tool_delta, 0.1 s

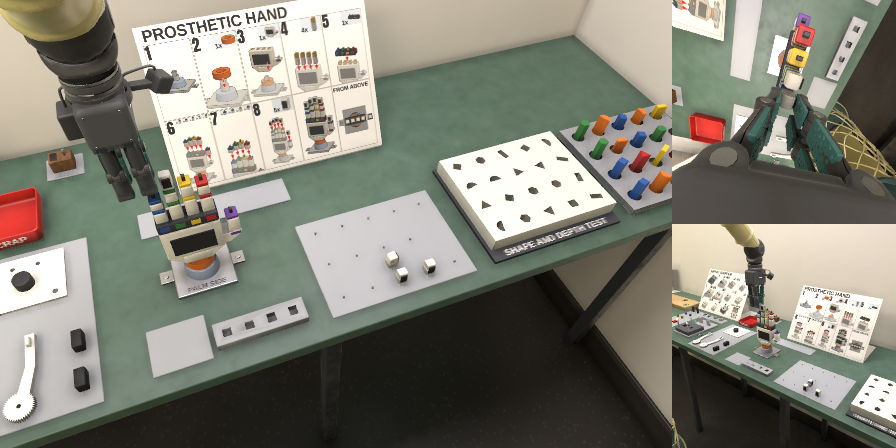R -259 512 479, 1 100 -1, 36 -1 -93, 18. Base. Camera 751, 2 78 62, 100 -2 0

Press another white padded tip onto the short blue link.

R500500501500500500492 B500500500
